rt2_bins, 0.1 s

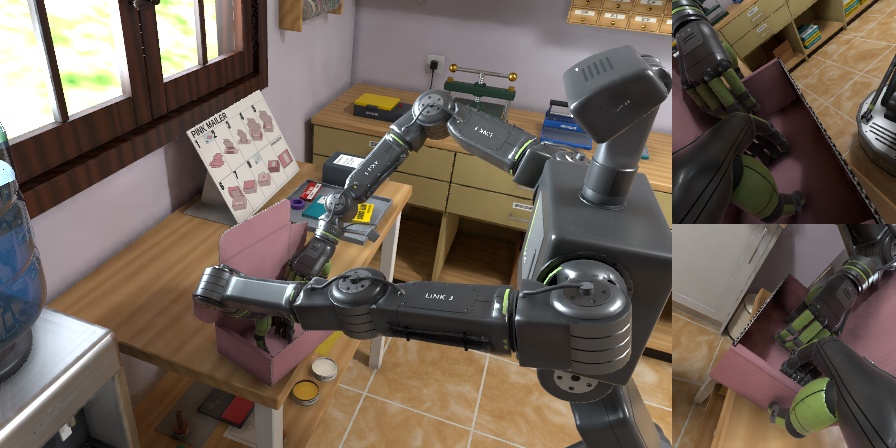R 515 -98 859, 3 8 -100, 33 94 9, 25, tips 16 29 123, 21 69 125, 4 70 125, -12 75 122, -27 70 109. L 543 39 839, -17 3 -99, 32 95 -3, 50, tips 15 -14 124, 21 -79 126, 4 -80 125, -13 -80 122, -27 -82 109. Base. Camera 219 821 1644, 22 -83 -52, -96 -29 5

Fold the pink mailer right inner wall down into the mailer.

0 128 128 128 126 129 127 232 128 128 128 128 128 128 128 127 128 128 128 128 128 127 128 128 128 128 128 128 128 108 128 128 128 128 128 128 128 128 128 128 128 128 128 128 128 128 128 128
